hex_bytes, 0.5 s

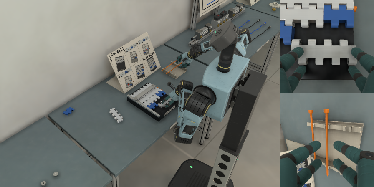R 305 1245 1718, -42 82 39, 59 57 -56, 20, tips 19 -18 131, 19 18 131, -19 18 131, -19 -18 131. L 192 1262 1327, -36 87 34, 69 0 73, 79, tips 19 48 131, 19 -48 131, -19 -47 131, -19 48 131. Base. Camera 1327, 0 67 74, 100 0 0

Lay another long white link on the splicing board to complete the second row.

800800800800800800D2D8008008008008008008008008008008008008337FB81D8008008004AC800800800800800800800800800800800800800800800
